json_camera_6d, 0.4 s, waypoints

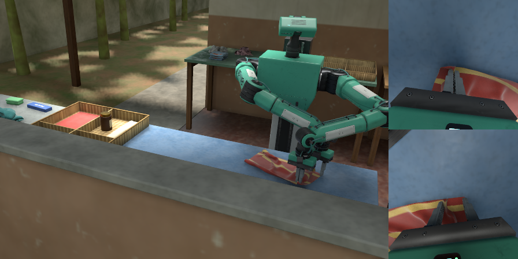R 572 194 1757, -4 91 42, 73 32 -61, 44. L 465 223 1663, -2 91 42, -82 -26 51, 2. Base. Camera 903, 2 -91 -41
{"right": {"position": [0.572, 0.194, 1.757], "rotation": [0.685, -0.284, 0.671, 0.728, 0.316, -0.609], "gripper": 0.044}, "left": {"position": [0.465, 0.223, 1.663], "rotation": [-0.571, 0.330, -0.752, -0.820, -0.257, 0.511], "gripper": 0.002}, "base": [0.000, 0.000, 0.000]}

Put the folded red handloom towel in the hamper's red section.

{"right": {"position": [0.570, 0.197, 1.760], "rotation": [0.688, -0.283, 0.668, 0.724, 0.319, -0.611], "gripper": 0.034}, "left": {"position": [0.465, 0.223, 1.663], "rotation": [-0.572, 0.330, -0.751, -0.820, -0.257, 0.512], "gripper": 0.003}, "base": [0.000, 0.000, 0.000]}
